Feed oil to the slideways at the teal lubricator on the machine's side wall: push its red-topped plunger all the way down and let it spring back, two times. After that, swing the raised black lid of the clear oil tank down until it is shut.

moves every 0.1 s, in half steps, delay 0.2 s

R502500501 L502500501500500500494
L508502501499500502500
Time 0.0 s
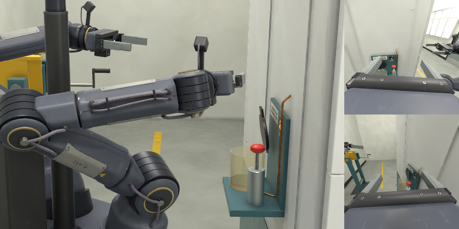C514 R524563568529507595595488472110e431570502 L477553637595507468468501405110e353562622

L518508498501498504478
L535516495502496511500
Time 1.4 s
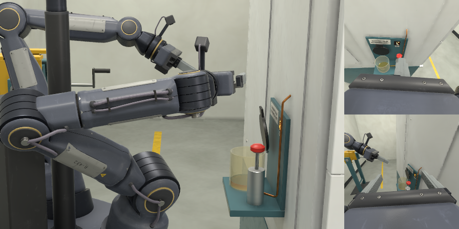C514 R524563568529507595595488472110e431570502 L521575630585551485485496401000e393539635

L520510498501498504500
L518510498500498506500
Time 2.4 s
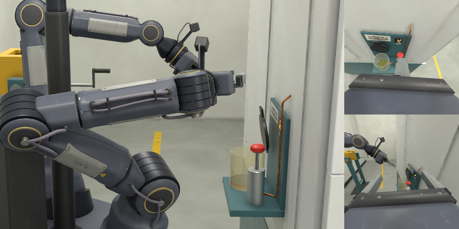C514 R524563568529507595595488472110e431570502 L533582628578562490490496401000e408536637

L540528495501494515500e562494466
L560548491503492522500e596496448
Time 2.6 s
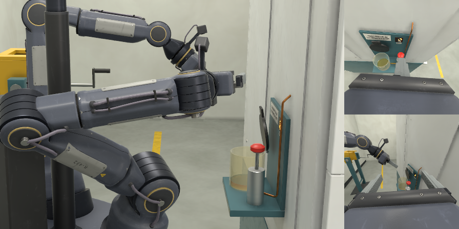C514 R524563568529507595595488472110e431570502 L536584628575565491492496400000e413535635

L574564487504490527500e617506436
L573570489503490528500e620520433
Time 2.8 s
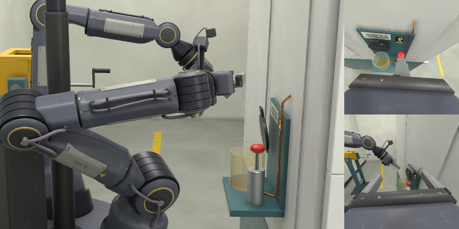C514 R524563568529507595595488472110e431570502 L541588627571570494495496400000e419534631

L564576492503490528500e616530434
L553584493504492527500e608540431
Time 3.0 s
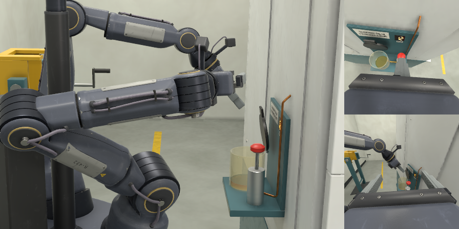C514 R525563568529507595595488472110e431570502 L550596626563578497499497400000e432535624

L538578494502494518500e582540439
L524566498e554532453
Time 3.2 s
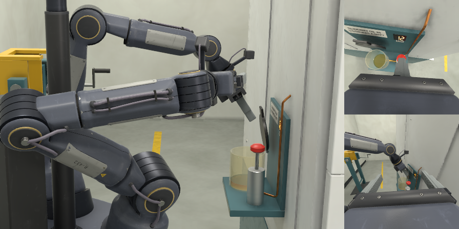C514 R525563568529507595595488472110e431570502 L557604625554584500503499400000e446538617

L510552501e530520468
L502544501e517514474
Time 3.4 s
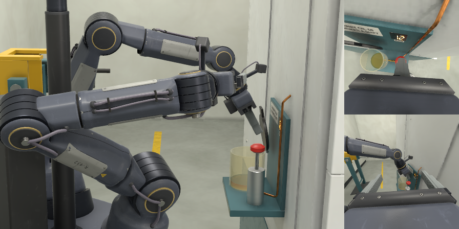C514 R525563568529507595595488472110e431570502 L561613624549587502505500400000e456543610

L499536502e512510483
L497536501e511508493
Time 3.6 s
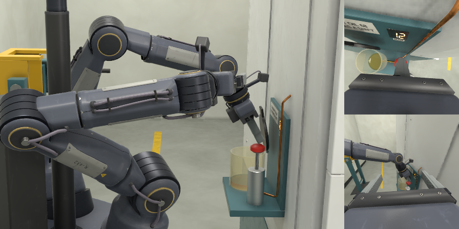C514 R525563568529507595595488472110e431570502 L562619624549587502505500400000e459545606

L497536501e511508499
L497534501501500503500e510508501
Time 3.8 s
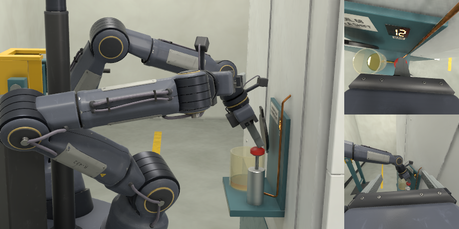C514 R524563567529507595595488472110e431570502 L562621624550587502505500400000e460546604

L497528501
L497526501
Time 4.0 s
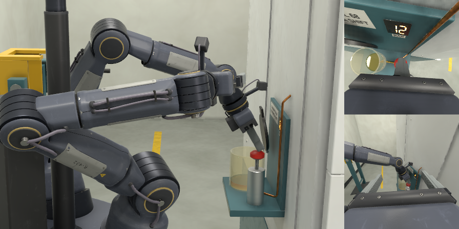C514 R524563567529507595595488472110e431570502 L562624624550586502505500400000e461547604

L497526501
L497526501
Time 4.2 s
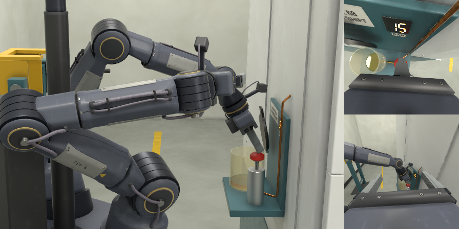C514 R524563567529507595595488472110e431570502 L562625624550586503505500400000e461547604

L497524501
L497526501
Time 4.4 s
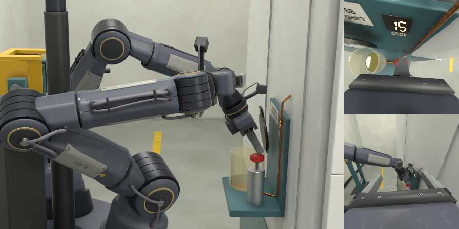C514 R524563567529507595595488472110e431570502 L562626624551586503505500400000e462547604

L497528501
hold
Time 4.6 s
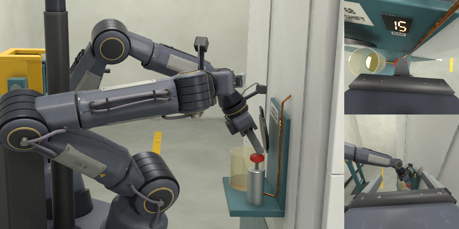C514 R524563567529507595595488472110e431570502 L562626624551586503505500400000e462547604

hold
L497510501
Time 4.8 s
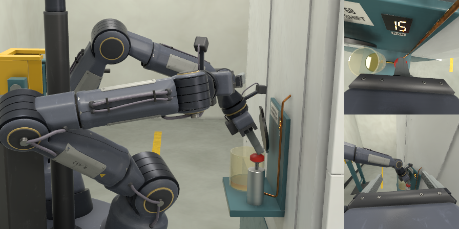C514 R524563567529507595595488472110e431570502 L562626624551586503505500400000e461547604

L497490501
L497470501
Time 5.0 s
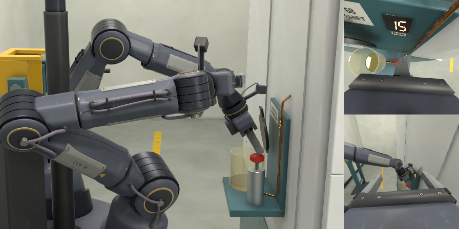C514 R524563567529507595595488472110e431570502 L562626624551586503505500400000e461547604

L497462501
L497468501
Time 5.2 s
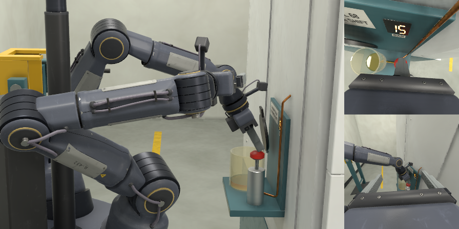C514 R524563567529507595595488472110e431570502 L562622624550587503505500400000e461547604

L497482501
L499504502
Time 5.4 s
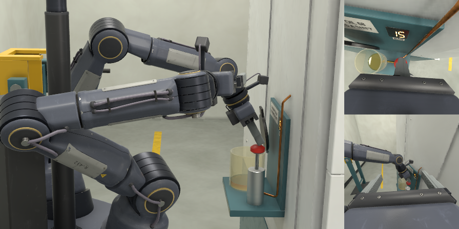C514 R525563568529507595595488472110e431570502 L562618624549587503505500400000e460546604

L497526501
L497538501
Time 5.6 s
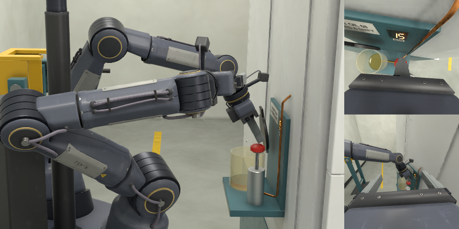C514 R525563568529507595595488472110e431570502 L562617624549587503505500400000e459546604

L497540501
L497540501
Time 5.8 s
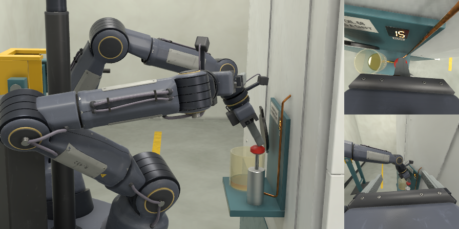C514 R524563568529507595595488472110e431570502 L562620624550587503505500400000e460546604

L497536501
L497530501
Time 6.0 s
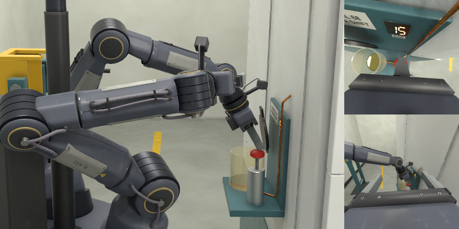C514 R524563567529507595595488472110e431570502 L562623624550586503505500400000e461547604

L497526501
L497526501
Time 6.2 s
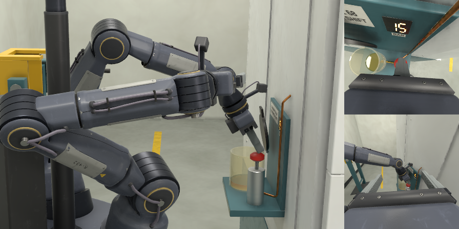C514 R524563567529507595595488472110e431570502 L562625624550586503505500400000e461547604

L497526501
L497528501
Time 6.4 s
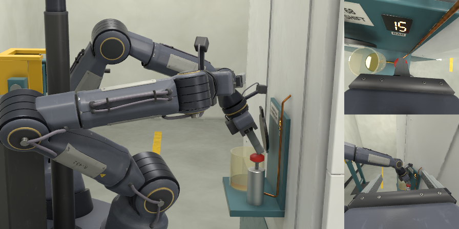C514 R524563567529507595595488472110e431570502 L562626624551586503505500400000e461547604

L497530501
hold
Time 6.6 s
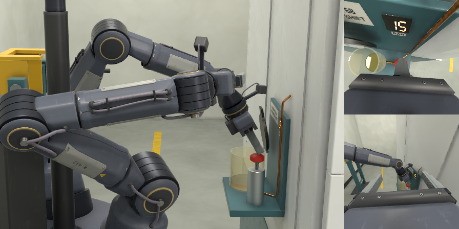C514 R524563567529507595595488472110e431570502 L562626624551586503505500400000e462547604

hold
L497512501
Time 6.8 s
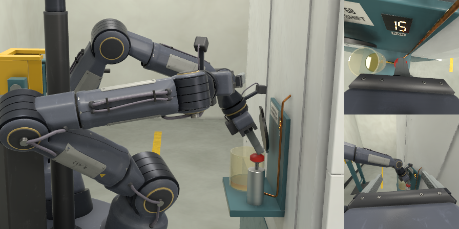C514 R524563567529507595595488472110e431570502 L562626624551586503505500400000e461547604

L497492501498500506540
L497470501499500504540
